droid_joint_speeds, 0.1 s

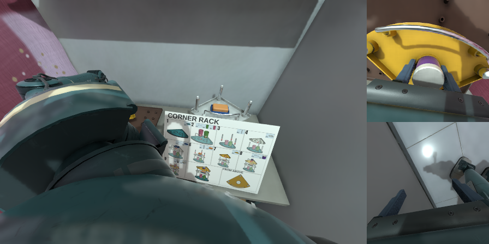R joints -13 24 -42 29 -124 8 -40, 32 -377 443, 1 -3 -100, -53 85 -3, 110. L joints 108 111 -123 53 -86 73 -14, 104 776 900, 0 0 -100, -68 73 0, 58. Torso joints 459. Base. Head 52 46. Camera 79 64 1388, 43 55 -72, 78 -62 0

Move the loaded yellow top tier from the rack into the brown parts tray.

[0.11, -0.02, -0.31, -0.16, 0.57, -0.10, -0.32, 0.00, 0.90, 0.03, -0.76, -0.31, -0.21, -0.10, -0.14, 0.56, 0.009, 0.000, 0.000, 0.00, 0.00, 0.00]
